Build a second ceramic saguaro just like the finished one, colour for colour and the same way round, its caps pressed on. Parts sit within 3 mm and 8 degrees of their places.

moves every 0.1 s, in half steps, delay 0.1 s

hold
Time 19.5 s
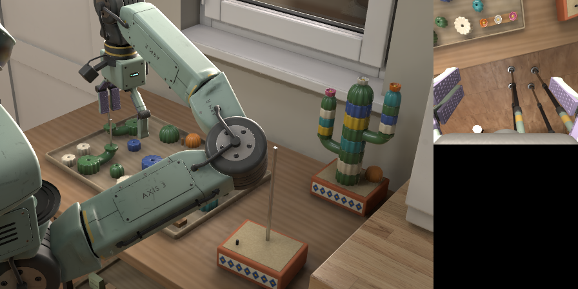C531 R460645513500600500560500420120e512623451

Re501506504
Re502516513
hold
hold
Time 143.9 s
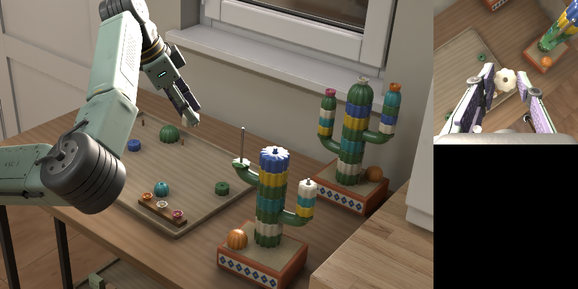C531 R493642522548587510520500402034e456623432

R579450442499514499500
R576452445500514497500
R563458454500512497500
R548468465499508499500
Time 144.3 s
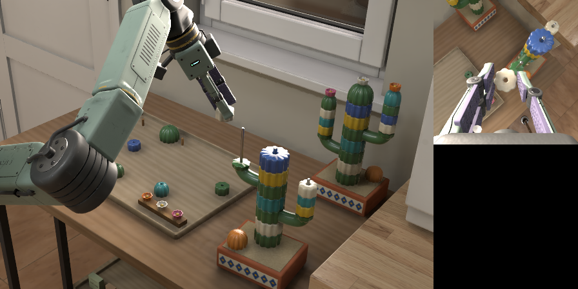C531 R511630508549587505510500401034e453619431

R526484483499504499500
hold
hold
hold
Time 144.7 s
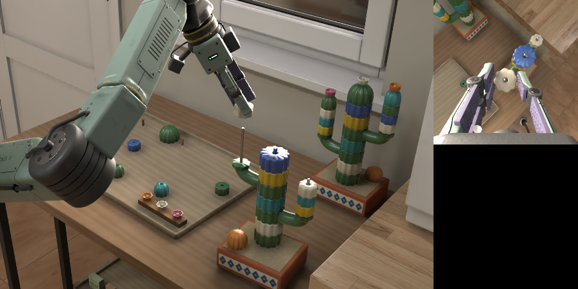C531 R516627505550587503507499400034e453618432

hold
R500500500
R500506500
R503520500
R503528500
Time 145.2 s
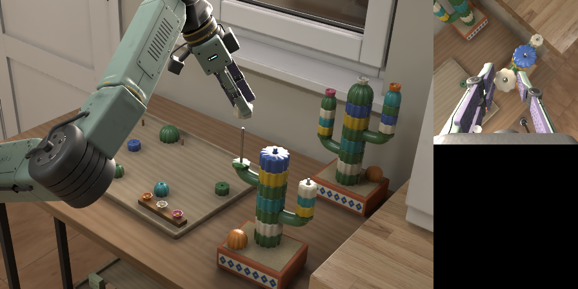C531 R516629505550587503507500400034e453619431

R501526499
R500520500
R500518500
R500514500
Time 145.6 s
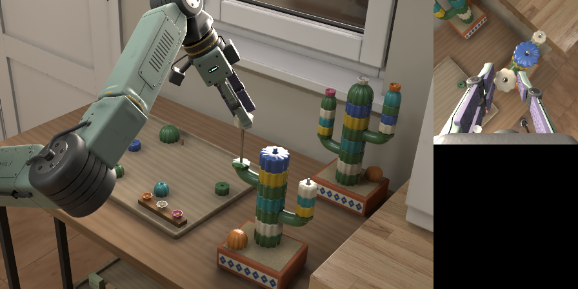C531 R517634505550587503507499400034e453622430

R500514500
R500510500
hold
hold
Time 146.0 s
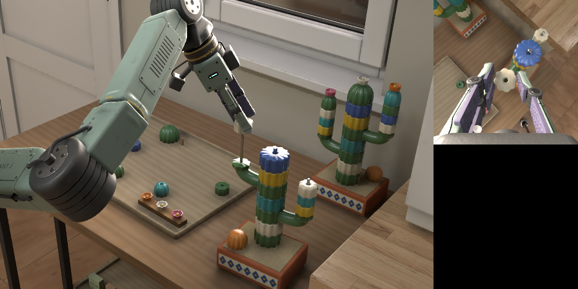C531 R517636505550587503507499400034e453623429

hold
R499522499
R499546499
R500564500
R499570501
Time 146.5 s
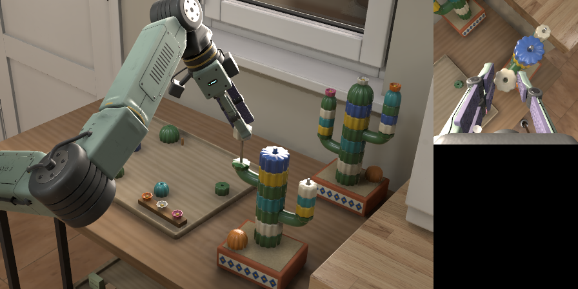C531 R517642505550586503507499400034e453627427

R499560499
R499540499500500500515
R499520499
hold
